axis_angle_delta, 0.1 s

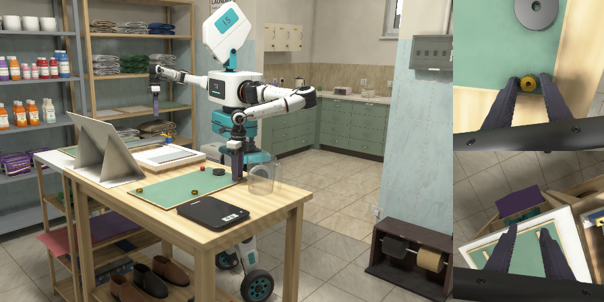R 378 -360 177, 0 -1 -100, 19 98 0, 38. L 252 456 23, 0 0 -100, -80 -60 0, 38. Base. Camera 986 1865 572, -42 -87 -26, -90 43 1

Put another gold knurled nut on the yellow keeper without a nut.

right position: 0.0 0.0 0.0
left position: 0.0 0.0 0.0; gripper: 1.7
